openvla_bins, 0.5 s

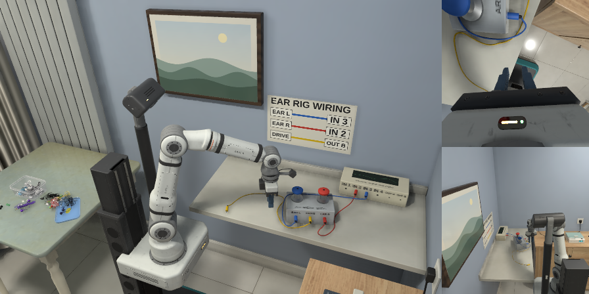R 205 228 1515, 7 85 53, 1 53 -85, 28. Base. Camera 1144, -6 -85 -53

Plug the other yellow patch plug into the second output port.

95 120 149 133 186 164 64 128 128 128
